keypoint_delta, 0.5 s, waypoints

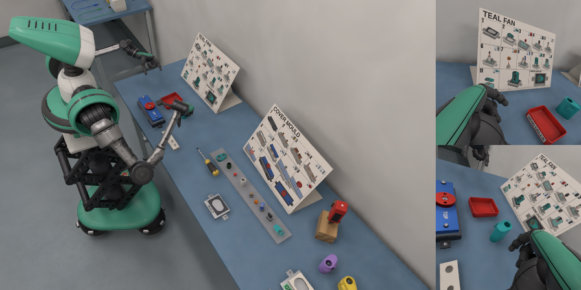R -173 1107 1081, -13 99 5, 20 -2 98, 50, tips 15 2 125, 15 91 125, 6 43 74, -10 40 66, -22 39 59. L -374 1114 1482, 36 58 -73, -89 0 -45, 51, tips 16 -1 125, 15 -92 126, 6 -43 74, -10 -40 66, -21 -39 59. Base. Camera 1237, 1 77 63, 100 -1 0

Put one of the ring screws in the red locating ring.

R533550469532501487535502495t500500500i500500500m500500499r500500500l500500500 L500500500496500498504500502t500500500m500500500r500500500l500500500 B500500500
